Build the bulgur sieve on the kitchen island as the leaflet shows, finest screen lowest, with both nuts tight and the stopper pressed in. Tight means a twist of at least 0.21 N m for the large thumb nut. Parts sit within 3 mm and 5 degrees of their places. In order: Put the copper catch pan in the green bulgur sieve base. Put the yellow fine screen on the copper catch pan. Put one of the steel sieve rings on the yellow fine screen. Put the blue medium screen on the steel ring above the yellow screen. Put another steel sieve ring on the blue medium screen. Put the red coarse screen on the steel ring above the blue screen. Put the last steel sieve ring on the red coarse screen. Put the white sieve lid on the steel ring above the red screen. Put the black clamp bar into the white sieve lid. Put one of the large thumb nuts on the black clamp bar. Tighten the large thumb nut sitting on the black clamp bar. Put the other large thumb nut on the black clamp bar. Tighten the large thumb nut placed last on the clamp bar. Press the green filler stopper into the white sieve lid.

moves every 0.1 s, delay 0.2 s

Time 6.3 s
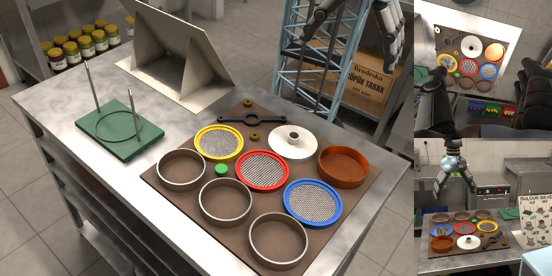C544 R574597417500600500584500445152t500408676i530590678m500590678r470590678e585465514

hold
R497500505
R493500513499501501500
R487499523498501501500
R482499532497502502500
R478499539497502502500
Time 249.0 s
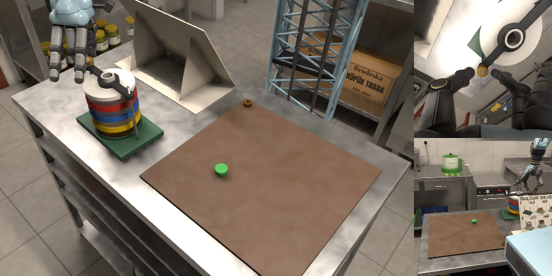C544 R419628461501600500491500400035t500470676i530622659m500528678r470625657e503498513

hold
hold
hold
Rt500502500i500502498m500498500
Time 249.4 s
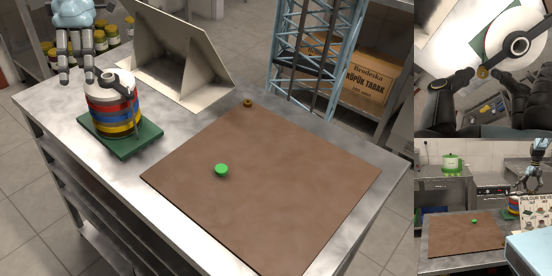C544 R420630461501600501505501400035t500470676i530622659m500528678r470625657e502499514

Rt500505500m500495500
Rt500506500m500494500
Rt500506500i500503497m500494500
Rt500506500m500494500
Rt500502499m500497499
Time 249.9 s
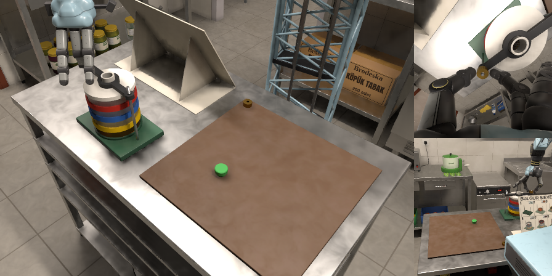C544 R420630461501600501505501400027t500473676i530621660m500524678r470625657e502499514

Rt500505498i500502498m500492497r500498502
Rt500508497i500498502m500487495r500494505
Rt500509497i500494505m500486495r500492506
Rt500510497i500492506m500486495r500492506
Ri500492506r500492506
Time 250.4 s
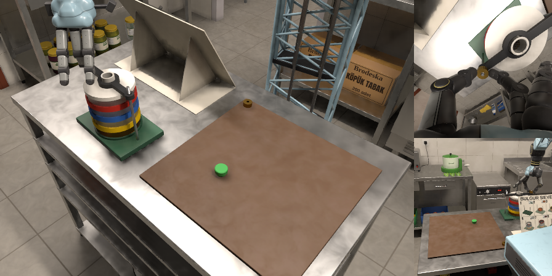C544 R420630461501600501505501400023t500475676i530619662m500522678r470621660e502499514

Ri500494504r500492505
Ri500494504r500492505
Ri500495503r500492505
R500500500500503500500i500495503r500492505
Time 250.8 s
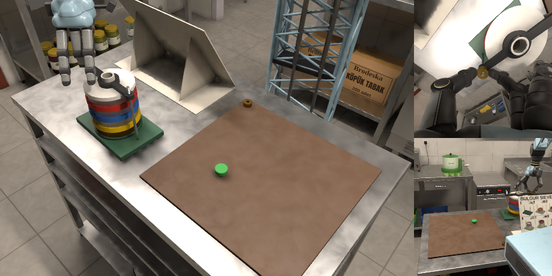C544 R420630461501600501505501400022t500476676i530610669m500521678r470610668e502499514

R500500500500511500500i500496503r500492505
R500500499500521500500i500496502r500491504
R500500499500532500500
R500500500500540500500i500501499r500495502
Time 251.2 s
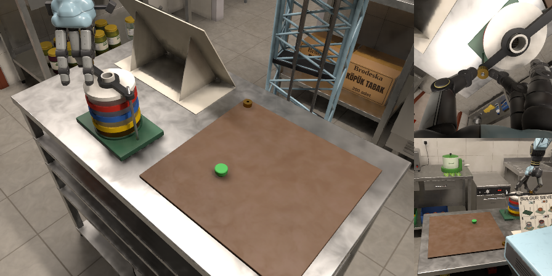C544 R420630461501600500495500400022t500476676i530605672m500521678r470601673e502499514

R500499500500547500500i500498501
R500499500501550500500
R500500500501552500500
R500500500501552501500
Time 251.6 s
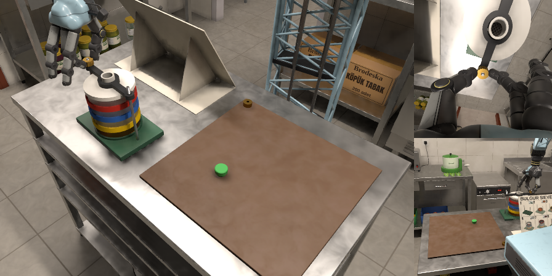C544 R420630461501600500441500419022t500476676i530603673m500522678r470595676e505499509

R500499500500552501500
R500500500500551500500
R500500500500551500500
R500500500501550500500
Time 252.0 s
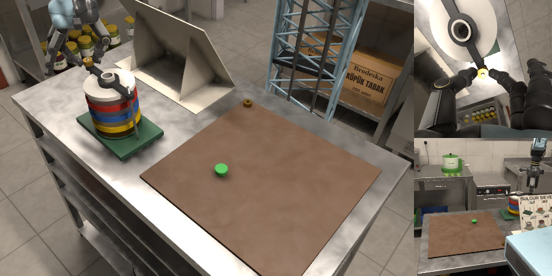C544 R420630461500600500402500478022t500476676i530601674m500522678r470595676e509500501

R501499500501549500500e513507480
R501499500500549500500
R501499500500549500500
R501499500501549500500
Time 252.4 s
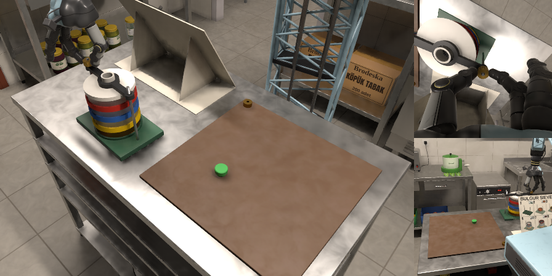C544 R420630461501600500411501546022t500476676i530601674m500522678r470595676e513502494

R501499500501549500500
R501499500501550500500
R501499500500550500500
R501499500500549501500
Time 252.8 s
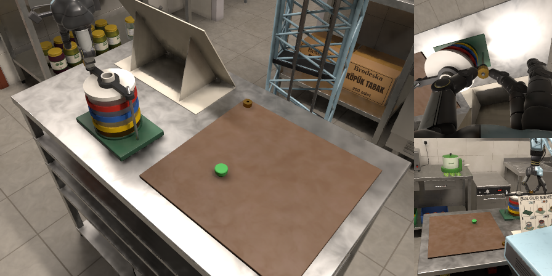C544 R419630461501600500461500592022t500477676i530601674m500522678r470595676e517506488

R501499500500549501500
R501499499501548500500
R500500499500547500500
R500499500500543500500e508512486
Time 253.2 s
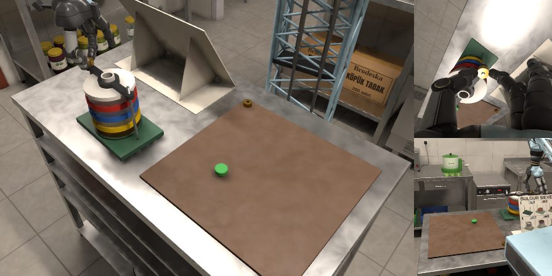C544 R419630461500600500529500596022t500477676i530601674m500522678r470595676e521509482

R501499500500537500500
R500500499501528500500
R501499500500520500500
R501499500500511500500
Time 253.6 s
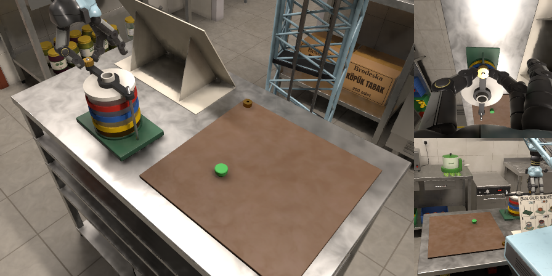C544 R419630461500600500576500565022t500477676i530601674m500522678r470595676e524514477

hold
hold
Rt500507497i500499500m500487495
Rt500503499m500494498
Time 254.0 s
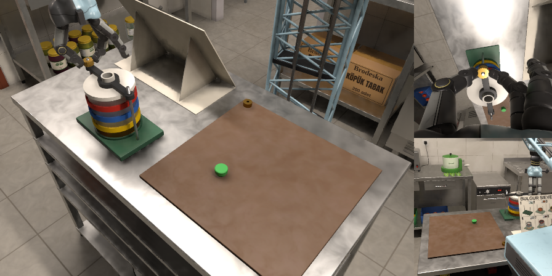C544 R419630461500600501584499554022t500476676i530600675m500522678r470595676e525515475

Rt500499500i500501500m500501500
R500499499500500500500i500501500
Rm500501500
R500500500t500499500m500501500
Rt500498500m500502500
Rt500494500i500504497m500505500r500505498
Rt500495500i500512492m500504500r500517491
